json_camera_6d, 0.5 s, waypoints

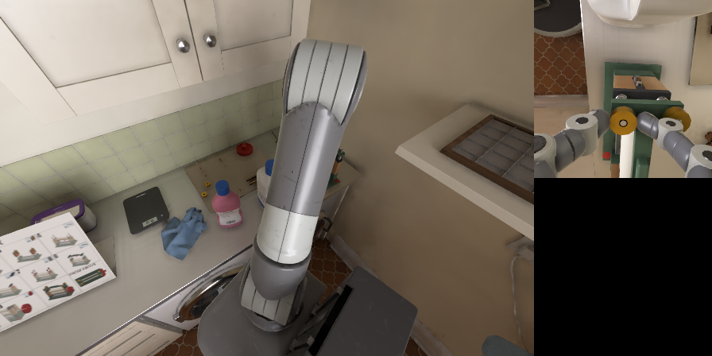R 163 -52 886, -2 63 77, -51 -67 54, 25, tips 0 -25 177, 30 123 159, 0 23 179, -30 121 160. Base. Head -49 49. Camera 861, 0 -65 -76
{"arm": {"position": [0.163, -0.052, 0.886], "rotation": [-0.860, 0.384, -0.336, -0.510, -0.673, 0.535], "gripper": 0.025, "thumb": [0.000, -0.025, 0.177], "index": [0.030, 0.123, 0.159], "middle": [0.000, 0.023, 0.179], "ring": [-0.030, 0.121, 0.160]}, "base": [0.000, 0.000, 0.000], "head": [-0.849, 0.860]}

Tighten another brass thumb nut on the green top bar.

{"arm": {"position": [0.163, -0.051, 0.886], "rotation": [-0.997, -0.050, 0.050, 0.070, -0.813, 0.577], "gripper": 0.007, "thumb": [0.000, -0.013, 0.172], "index": [0.030, 0.111, 0.168], "middle": [0.000, 0.004, 0.172], "ring": [-0.030, 0.112, 0.167]}, "base": [0.000, 0.000, 0.001], "head": [-0.847, 0.861]}
